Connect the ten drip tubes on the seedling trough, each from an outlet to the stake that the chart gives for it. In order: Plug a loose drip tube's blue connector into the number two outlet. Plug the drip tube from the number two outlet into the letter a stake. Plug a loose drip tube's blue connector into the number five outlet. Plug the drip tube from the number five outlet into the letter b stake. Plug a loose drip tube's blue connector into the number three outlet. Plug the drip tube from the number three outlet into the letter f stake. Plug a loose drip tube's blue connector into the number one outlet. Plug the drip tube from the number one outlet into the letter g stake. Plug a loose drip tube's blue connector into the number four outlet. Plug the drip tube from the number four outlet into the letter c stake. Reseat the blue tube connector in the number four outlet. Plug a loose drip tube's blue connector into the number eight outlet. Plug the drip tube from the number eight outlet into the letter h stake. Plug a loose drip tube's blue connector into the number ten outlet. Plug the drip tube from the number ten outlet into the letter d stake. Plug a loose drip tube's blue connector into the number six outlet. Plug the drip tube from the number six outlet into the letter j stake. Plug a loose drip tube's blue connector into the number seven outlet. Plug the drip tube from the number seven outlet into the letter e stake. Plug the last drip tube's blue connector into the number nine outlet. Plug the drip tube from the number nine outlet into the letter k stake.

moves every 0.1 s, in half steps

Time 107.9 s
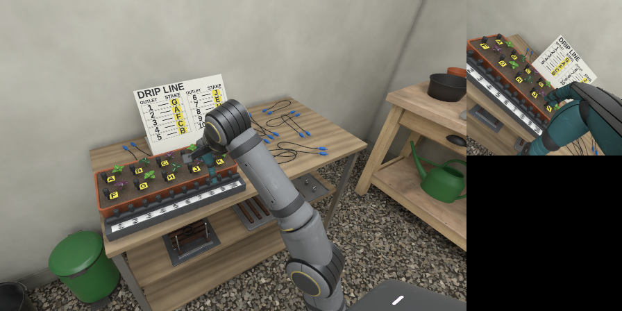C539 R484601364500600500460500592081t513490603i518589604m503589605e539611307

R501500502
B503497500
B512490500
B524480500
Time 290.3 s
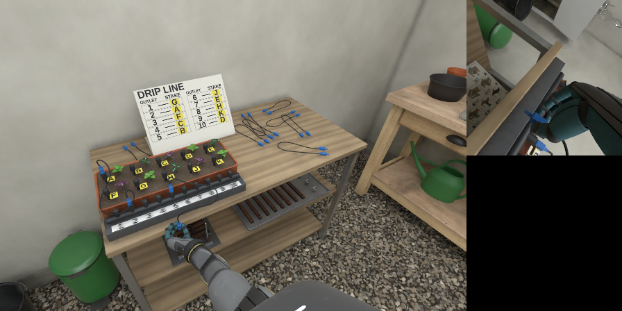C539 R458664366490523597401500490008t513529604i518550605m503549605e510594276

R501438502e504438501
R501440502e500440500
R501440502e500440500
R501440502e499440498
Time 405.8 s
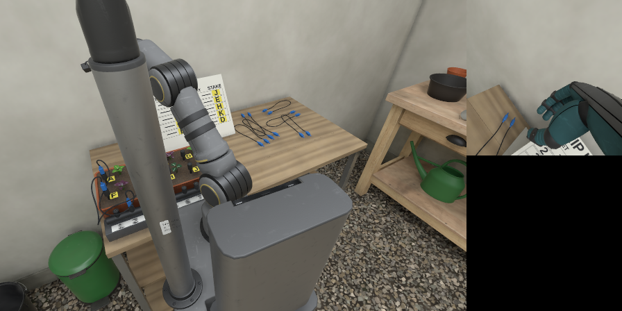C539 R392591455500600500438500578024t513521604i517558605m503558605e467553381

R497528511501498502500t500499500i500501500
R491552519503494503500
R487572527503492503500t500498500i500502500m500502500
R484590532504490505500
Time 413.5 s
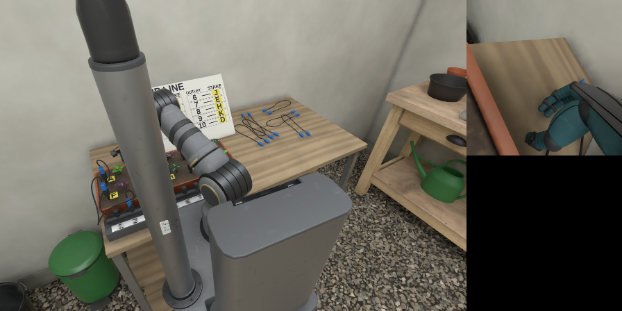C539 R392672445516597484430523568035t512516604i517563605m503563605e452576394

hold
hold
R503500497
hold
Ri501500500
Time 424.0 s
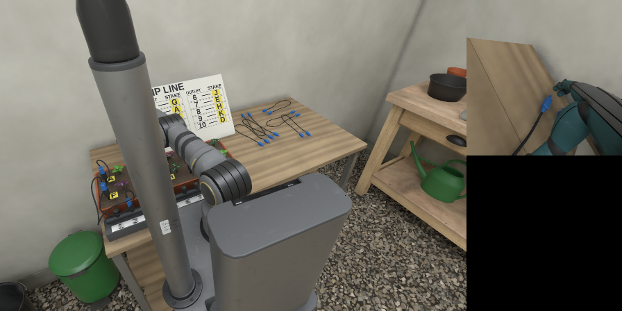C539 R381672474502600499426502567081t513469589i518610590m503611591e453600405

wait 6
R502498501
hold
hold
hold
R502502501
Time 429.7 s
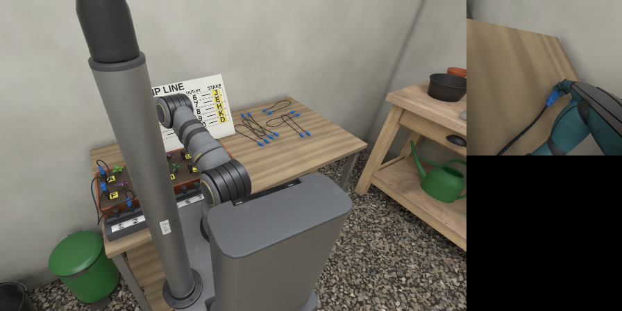C539 R395674461513599490420516557081t513469589i518611589m503611591e459583405

R515498494497488497500
R514496492496488495500
R514496492496488495500
R514496492496488495500m501500500
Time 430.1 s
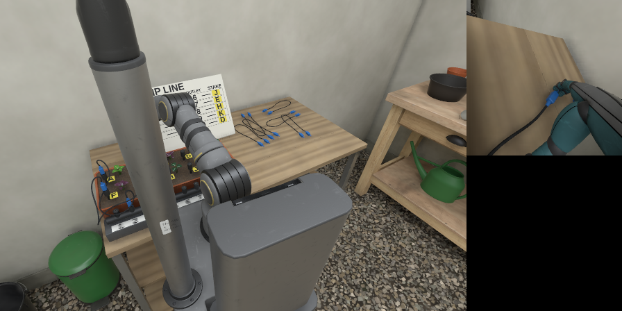C539 R397674460516598490417519552081t513469589i518611589m503611591e461582405

R514498492497488497500i500498501
R514498492497486497500
R517498493497486497500
R517496493496486495500i500499501
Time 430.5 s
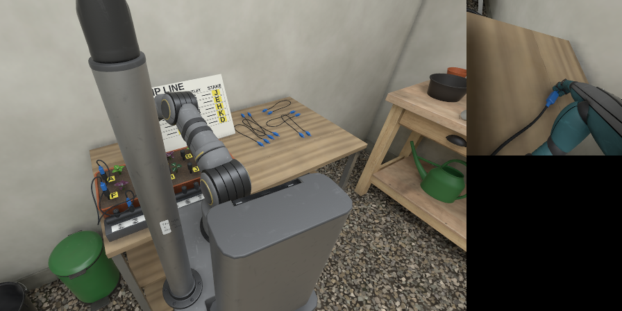C539 R399673458518598489414521546081t513469589i518610590m503611591e463582406

R515496494498488494500
R514496492498488494500
R516496491498488494500
R516496491496486495500m501500500
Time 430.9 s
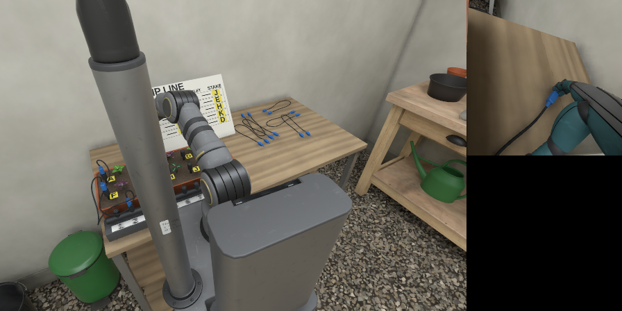C539 R401673457521597490412523541081t513469589i518610590m503611591e464581407

R516496491496486495500m501500499
hold
hold
hold
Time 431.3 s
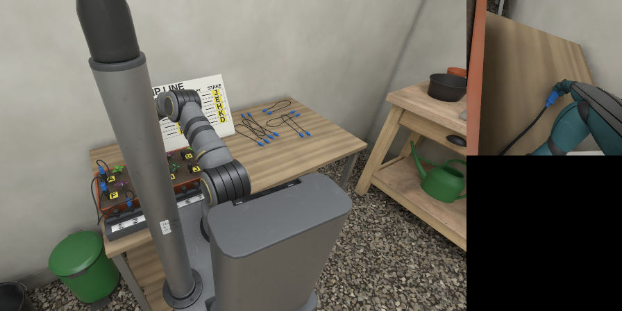C539 R403672456524597490410526535081t513469589i518610590m504611590e465580407

hold
hold
hold
Ri499500500
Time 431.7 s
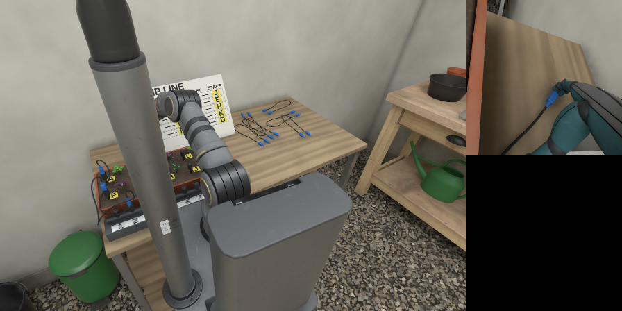C539 R403672456524597490410526535081t513469589i518610590m504611590e465580407

Rm500500501
hold
R500496500
R499490502
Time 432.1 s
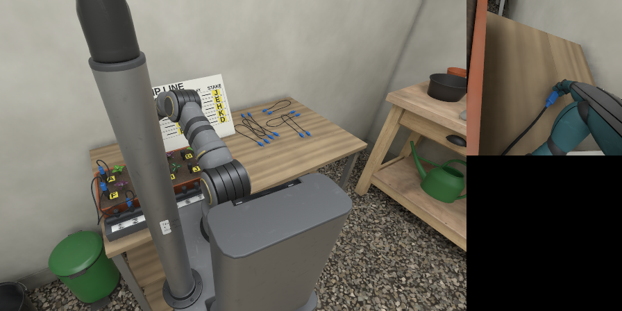C539 R403672456524597490410526535081t513469589i518610590m503611591e465580407

R495478504500502500500t500504504i500495504m500495504
R491464505501506502500t500503503i500497502m500498501
R485452506503512503500t500506504i500496503m500497501
R481444508503516503500t500509506i499494503m500497501
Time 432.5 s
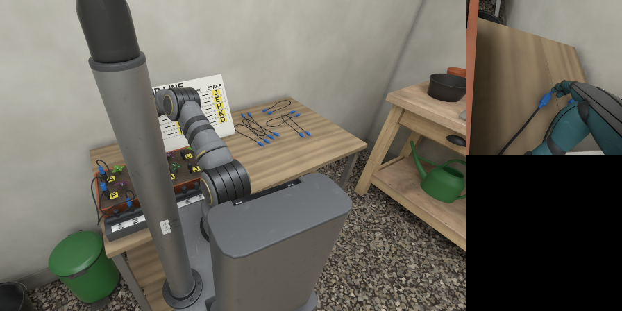C539 R402667457523597490411525538081t513474593i518606593m503607593e465579406

R481448506503518503500t500507505
R483454505501516504500t500496498i500500501m500500501
R486468502501512502500t500499500i500499502m500497504
R492480502501508502500
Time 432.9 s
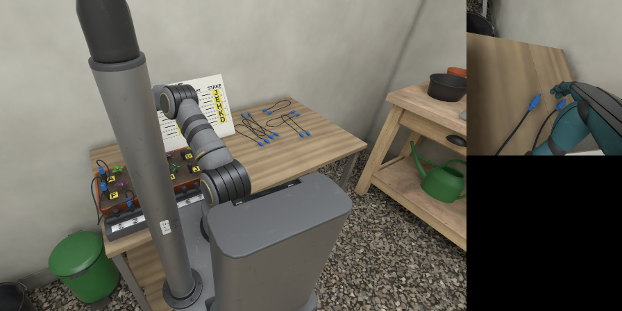C539 R399661457520597489414523545081t513475595i517603595m503605596e464576404

Ri500495504m500495504
R500496500t500502502i500495504m500494504
Rt500503502m500495503
hold
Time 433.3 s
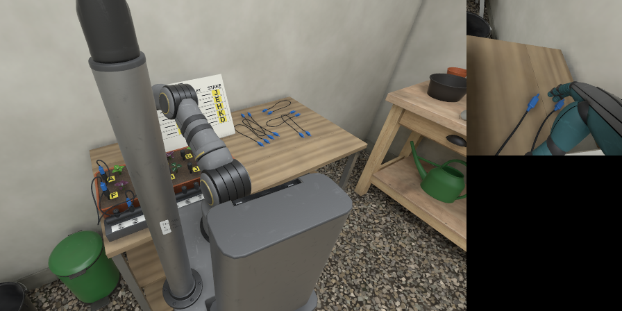C539 R398660458520597489415523547081t513478597i517598599m503599600e463575403

Rt500503501
Rt501501501
Rt502502501i501498501m500499501
Rt501504503i501495503m500496502
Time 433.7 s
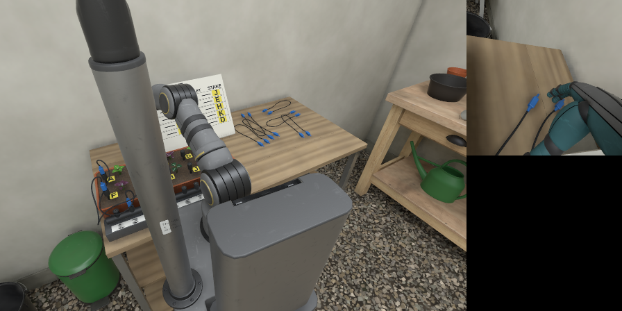C539 R398660457520597489415523547081t514481599i518597600m503597601e463575403

Rt500507504i500493504m500494504
Rt500508504i500493504m500493504
Rt499506502i500495502
Rt499503501i500498501
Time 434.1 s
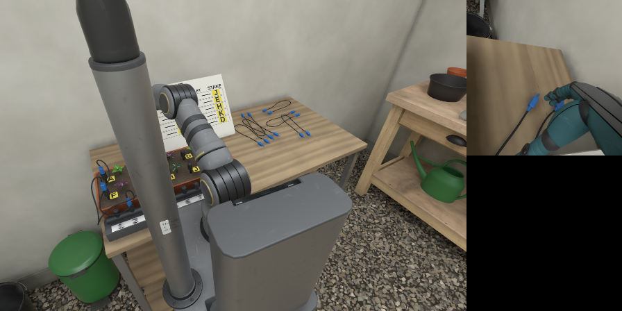C539 R398660457520597489415523547081t514488603i518589604m503591605e463575403

hold
Rt499500500
hold
R501498502500502500500t500501501i500499501m500498500
R499498502501508502500
R497498503503516503500t500504501i500496501m500496500
R495498504504526505500t500508502i500496501m500499500
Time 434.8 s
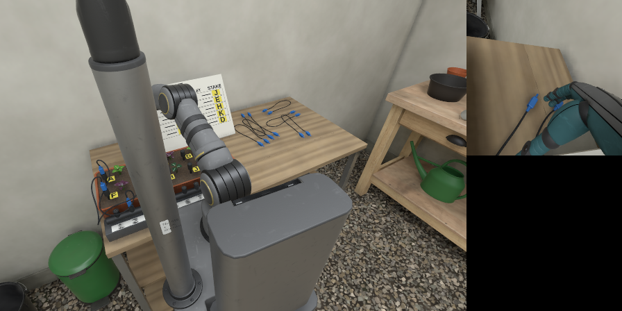C539 R398660458520597488415523548081t513490603i518588605m503588605e463575403

R495498504504534505500t500502501m500499500
R493496504504540507500t500504500i500496500m500495500
R491496505507546508500t500503500i500495500
R491498505507548508500i500496500m500495500
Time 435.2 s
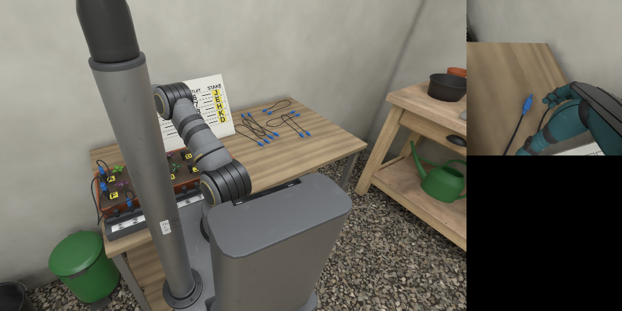C539 R397660458514598487426519565074t513495604i518581605m504583605e460573399

R489498505507550508500t500507500i500496500m500495500
R488498503507548508500t500507499i500496500m500495500
R489498505507550508500t499507499i500496500m500491500
R489498505507548508500t499503499i500496500m500495500
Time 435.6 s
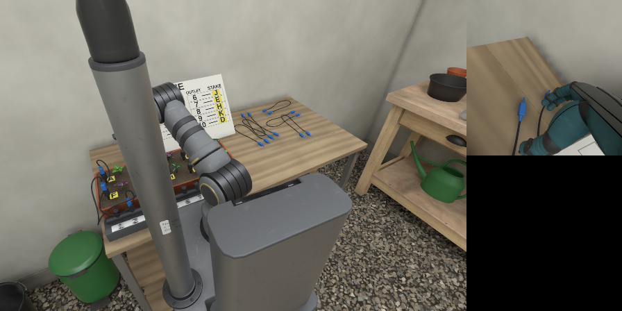C539 R395660459506599488444514582060t513504605i518576605m504577605e455572394

R491498505507550508500t500504500i500492500m500492500
R489498505507548508500t500504500i500496500m500495500
R491500505507550508500t500505500i500496500m500495500
R493502504507550508500t500504500i500495500m500495500
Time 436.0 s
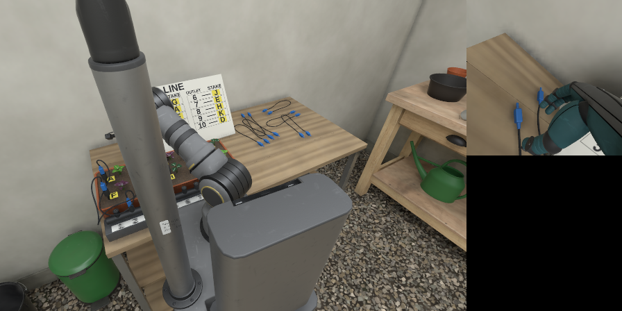C539 R393660460499600490467509594049t513509605i518571605m504569605e449573388

R497508503507550508500t500504500m500495500
R499510502507550510500t500504500i500495500m500495500
R499514502509548510500t500504500i500495500m500495500
R501514502509548508500t500504500i500495500m500495500
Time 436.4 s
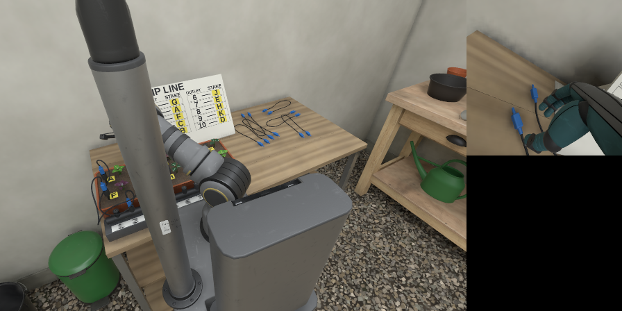C539 R392661460492600495492505600038t513513605i518565606m504563605e443577382

R500514500509548508500t500504500i500495500m500495500
R500514500507550508500t500504500i500495500
R502514499507548508500t500504500i500495500m500496500
R501514502507546508500t500504500
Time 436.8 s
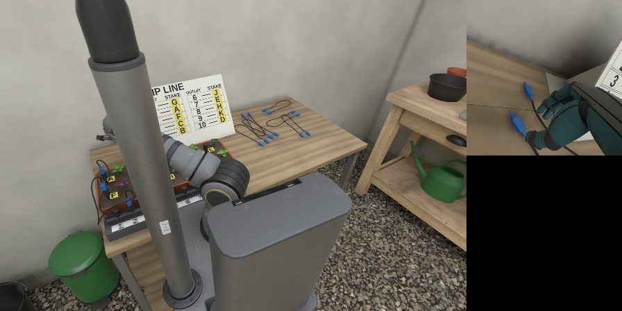C539 R392664460487599501517501599028t513518605i518558606m504558605e438583377

R501514502506540507500t500505500i500497500
R501512502504532507500t500502500
R500508500504524505500t500507498i500495498m500497499
R502504501t500501500i500499500m500499500
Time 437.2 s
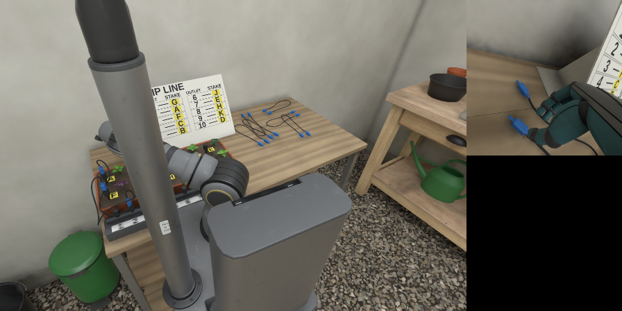C539 R391666461485599506534500594022t513521605i518555605m504556605e436588375

Rt500501500i500501500
hold
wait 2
R500502500
R498504501
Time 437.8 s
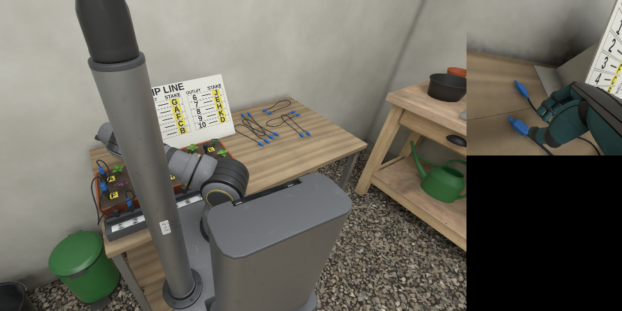C539 R391666461484598507538499592020t513523604i518556605m504555605e435589375

R494508500498502501500
R489512499498504501500
R485514500
R485514500500506500500
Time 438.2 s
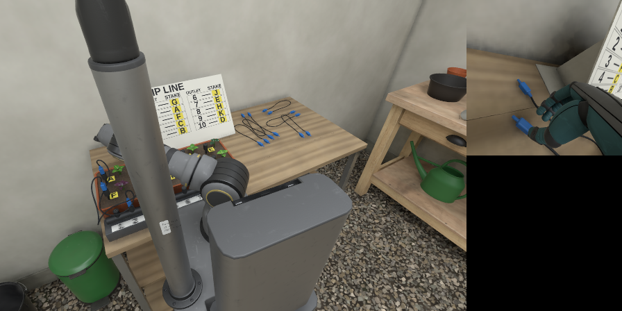C539 R390668461484598507539500592020t513523604i518556605m504555605e435591376

R488512501
R490508503500504500500
R494506502
hold
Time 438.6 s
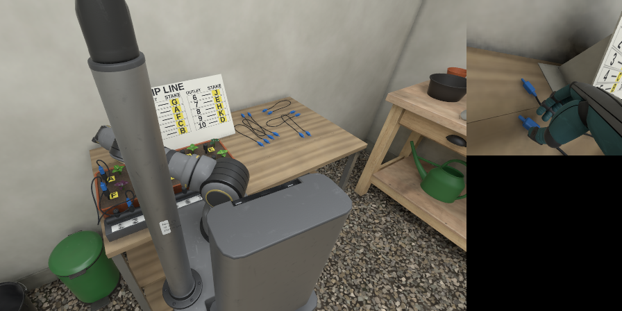C539 R388669461484599507541500591020t513523604i518556605m504555605e435595377

hold
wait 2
R501500502
R501504502
R500508500
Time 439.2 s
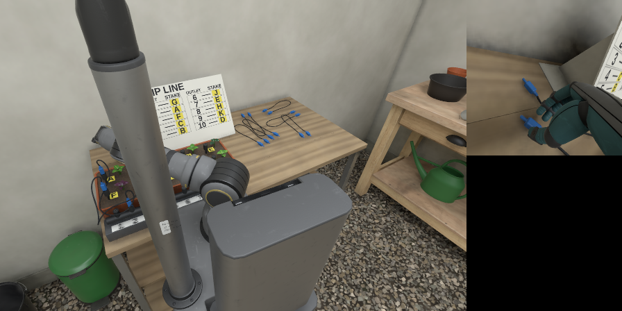C539 R388670461484599507541500591020t513523604i518556605m504555605e435595377

R502510499
R502510499
R502510499
R502510501
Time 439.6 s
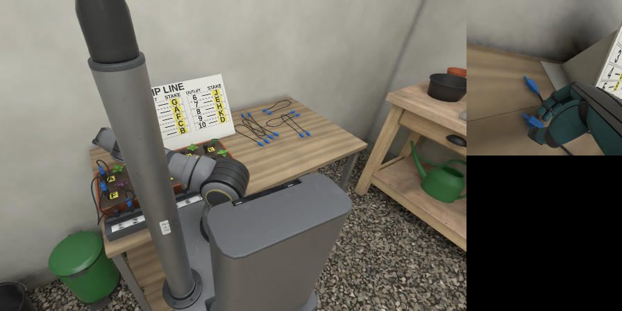C539 R388672461485599507541500591020t513523604i518556605m504555605e435596377

R502508501
R502508501
R502506499
R502506499
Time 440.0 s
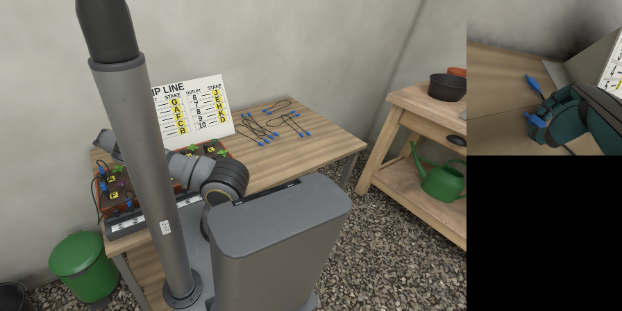C539 R388673461484599507541500591020t513523604i518556605m504555605e435597378

hold
R501504502
hold
R501504502
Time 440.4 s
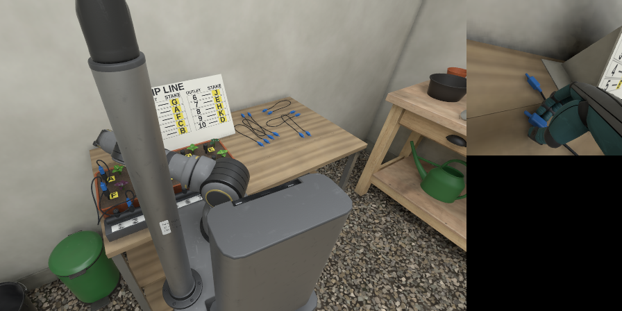C539 R388673461484599507541500591020t513523604i518556605m504555605e435598378

R502498501m500501500
R500498500
hold
hold
hold
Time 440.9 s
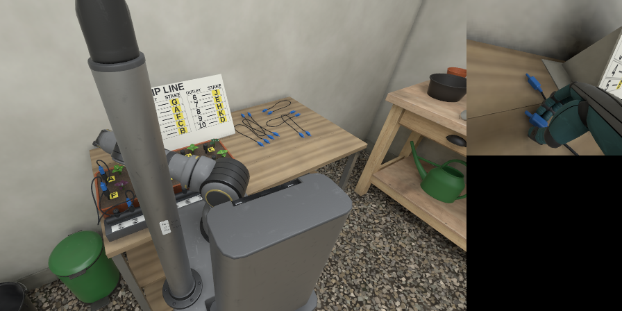C539 R387673461484599507541500591020t513523604i518556605m504556605e435598378

hold
Rt500503500i500497500m500497500
Rt500504500i500496500m500496500
Rt500504500i500495500m500496500
Rt500504500i500495500m500496500
Rt500504500i500495500m500496500
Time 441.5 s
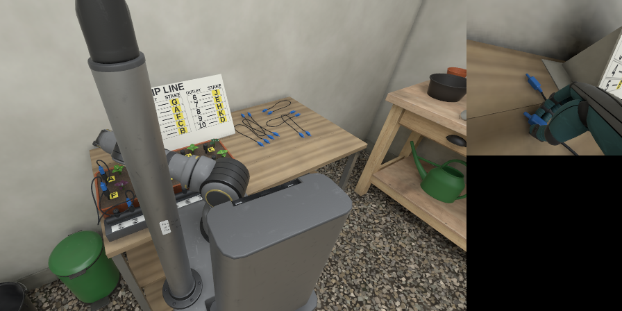C539 R387673461484599507541500591012t513527604i518551605m504552605e435598378

Rt500499500m500496500
Rt500503499i500498499m500499500
Rt501510497i500495498m500499499
Rt502517494i499492496m500498498
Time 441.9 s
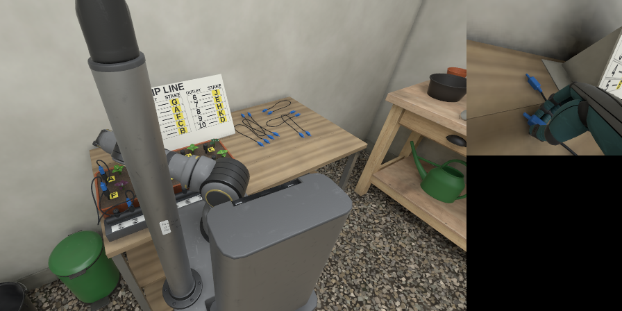C539 R387673461484599507541500591010t513527604i518549605m504550605e435598378

Rt502517494i499491496m500496498
Ri499490496m500495498
Rt501514495i500489496
hold
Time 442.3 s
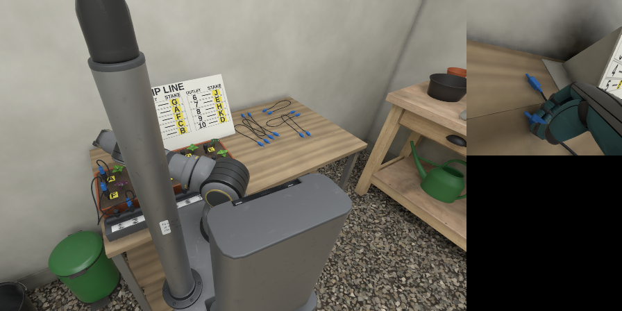C539 R387673461484599507541500591008t513529604i517549605m503550605e435598378

R502496501
R502482499
R503464497
R503438495
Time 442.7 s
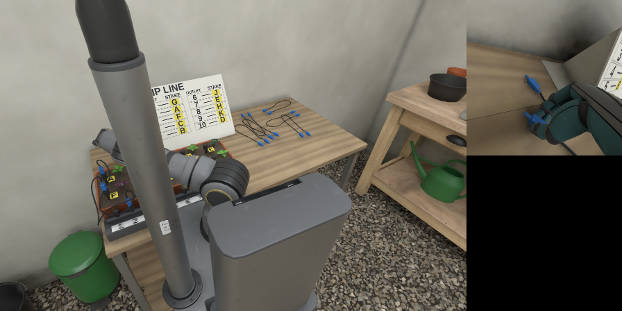C539 R387672460484599507541500591008t513529604i518549605m503550605e435596377

R502418493500496500500
R504396491500490500500
R504382484500484500500
R506376479500476500500
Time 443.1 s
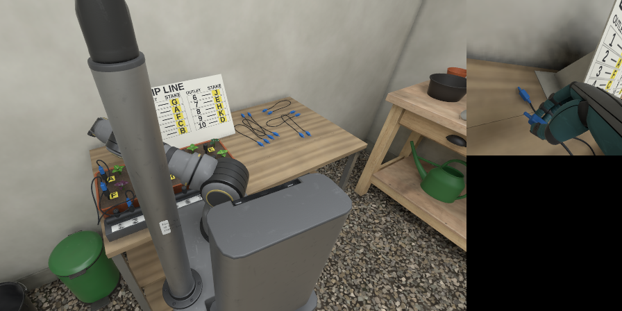C539 R388658459484598507538500592008t513529604i518549605m503550605e436586374

R505374474500470500500
R504374472499464498500
R502376470501460498500
R502384472503456497500
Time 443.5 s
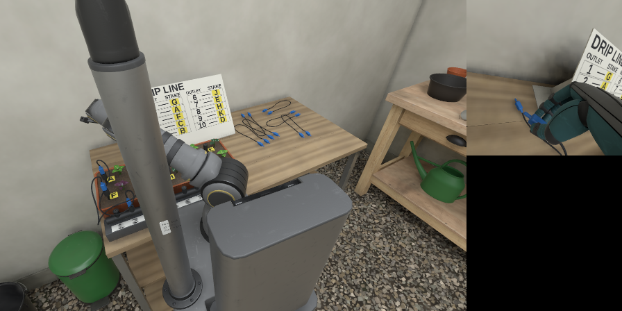C539 R388639455483598504522499598008t513529604i518549605m503550605e442571369

R501394475505454496500
R501410481507452496500
R500424485507452494500
R501436489508452493500
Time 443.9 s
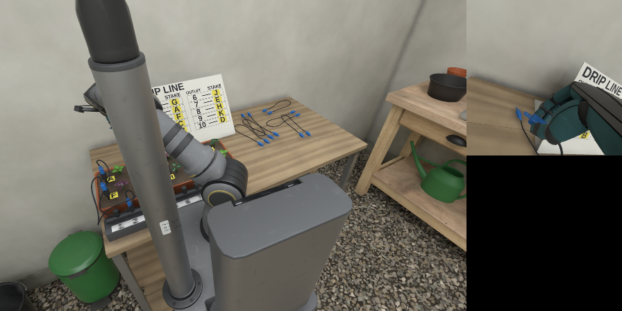C539 R388625451484599504498496600008t513529604i518549605m503550605e450561367

R502440491508452493500
R502442491508450493500
R502440491508450493500
R501440489508450493500
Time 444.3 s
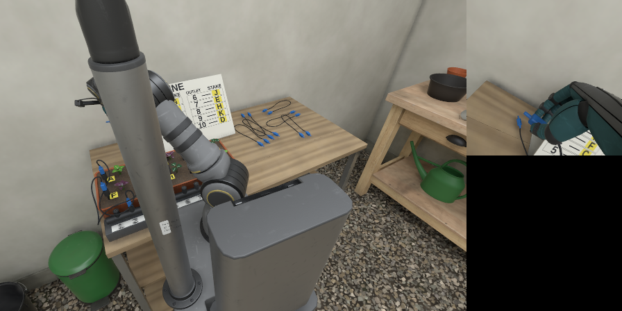C539 R388616450487599504472492596008t513529604i518549605m503550605e457555368

R499440490511452495500
R499440490511452495500
R499440490511452495500
R501440489511450495500
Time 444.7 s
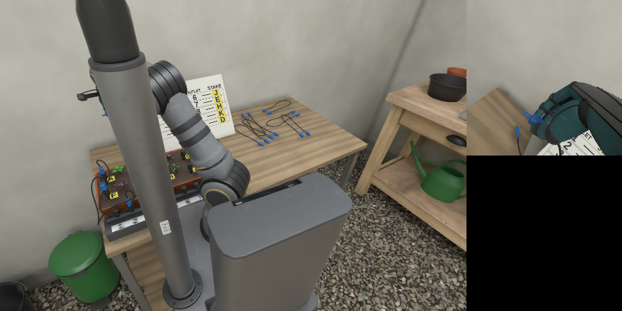C539 R387607448489599507449488585008t513529604i518549605m503550605e464551370

R501440489511450495500
R502440491515452494500
R502440491519454492500
R500440492522456491500
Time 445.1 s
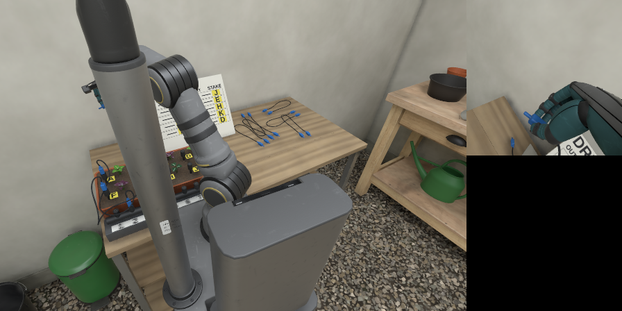C539 R387599447490599511429485569008t513529604i518549605m503550605e469548372

R500440492527458492500m500494497
R500442492529460492500
R500442492531462493500
R499442490531462493500
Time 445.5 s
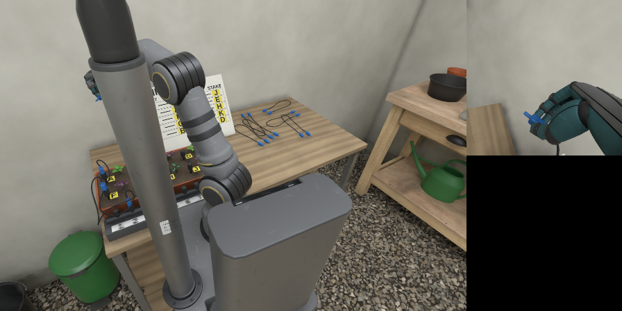C539 R387590445491597523415480549008t513529604i518549605m503550605e473547371

R499440490531462493500
R500440492531462493500
R498440492531462493500
R498442492533462492500
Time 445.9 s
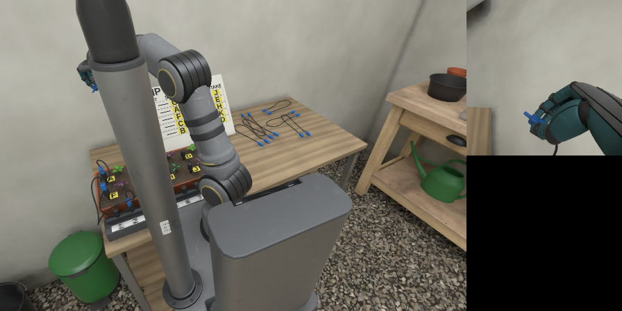C539 R386581444489592537407477528008t513529604i518549605m503550605e476545371

R498444492533460492500
R500444492533460492500
R502442493531460493500
R502442493531462493500
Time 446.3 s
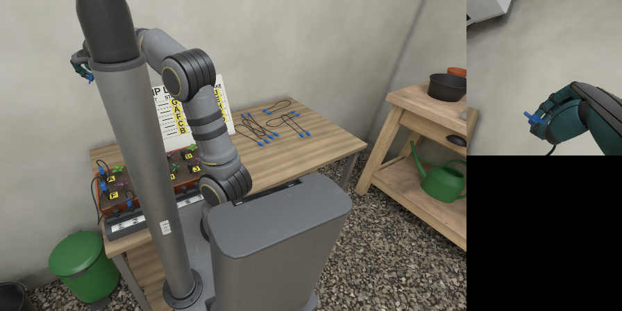C539 R386572443483585549402478504008t513529604i518549605m503550605e478544370

R504438493534464494500
R504436491536468496500
R504430491539470499500
R504426491542474502500
